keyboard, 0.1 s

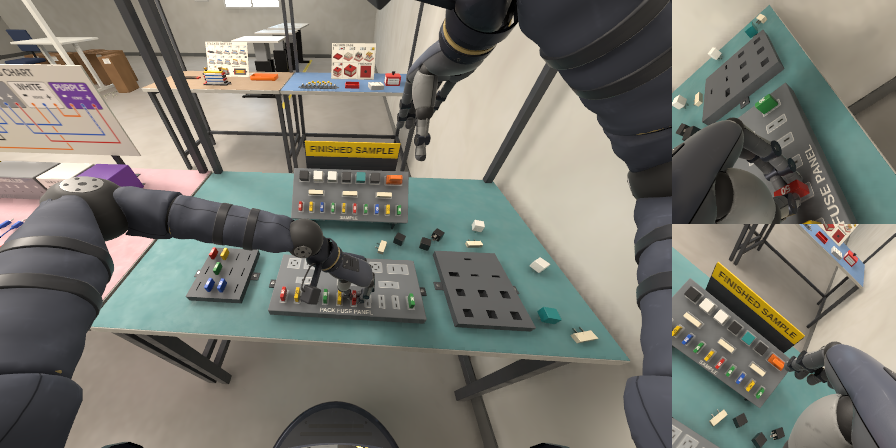R 124 157 363, 0 100 0, 0 0 100, 96, tips 15 -12 123, 21 106 124, 4 106 125, -13 107 122, -28 104 102. L 46 508 261, 1 100 0, -100 1 0, 3, tips 14 -37 124, 24 -54 125, 7 -56 125, -10 -43 56, -22 -42 51. Base. Head 0 45. Camera 556, 0 71 71, 100 0 0

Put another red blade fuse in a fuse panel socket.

L> d1 f1 x3
